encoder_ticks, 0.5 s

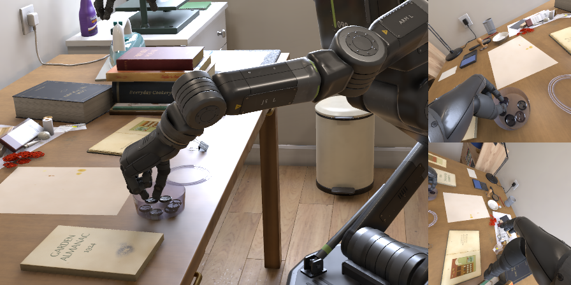R joints 103 49 -60 103 70 -98 47, 547 -236 1038, 0 0 -100, 100 0 0, 96, tips 15 -12 123, 21 106 124, 4 106 125, -13 107 122, -28 104 102. L joints 86 13 -54 25 85 -65 -33, 726 146 790, -14 -18 -97, -79 61 0, 0, tips 15 -37 125, 16 -57 126, 7 -44 67, -10 -41 59, -22 -41 54. Torso joints 180. Camera 1223 1179 1306, -49 -80 -35, -84 54 -6
3220,2601,1369,3218,2841,931,2583,96,15,-12,123,21,106,124,4,106,125,-13,107,122,-28,104,102,3026,2193,1435,2329,3017,1307,1674,0,15,-37,125,16,-57,126,7,-44,67,-10,-41,59,-22,-41,54,180

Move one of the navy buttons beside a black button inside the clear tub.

3219,2601,1369,3219,2841,932,2583,96,15,-12,123,21,106,124,4,106,125,-13,107,122,-28,104,102,3074,2128,1450,2155,3048,1281,1528,0,15,-42,123,17,-51,124,7,-45,64,-10,-43,56,-22,-42,52,181
